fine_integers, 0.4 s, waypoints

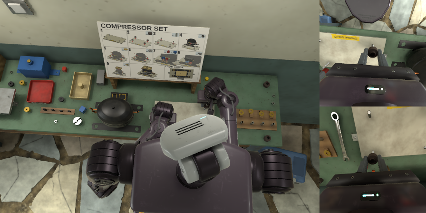R 429 -121 81, 0 0 -100, -1 100 0, 29. L 318 81 79, 0 0 -100, 0 100 0, 28. Base. Camera -20 76 1339, 32 2 -95, 6 -100 0
42879,-12071,8088,128,-31382,-5,2851,31841,8095,7881,-56,31381,-2,2833,0,0,0

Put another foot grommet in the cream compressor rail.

42879,-11971,6581,127,-31386,4,2553,31925,8010,6431,-60,31388,3,2583,19,6,0
